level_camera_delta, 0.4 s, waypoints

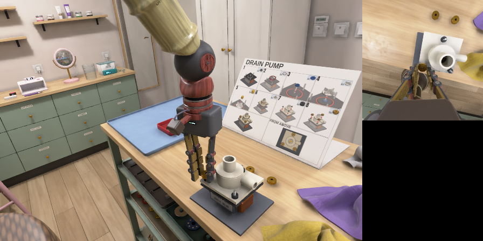R 17 367 474, 0 100 1, 80 0 -60, 23. Camera 466, -4 42 91, 99 11 0

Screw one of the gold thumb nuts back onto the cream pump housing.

R497500510500611501492
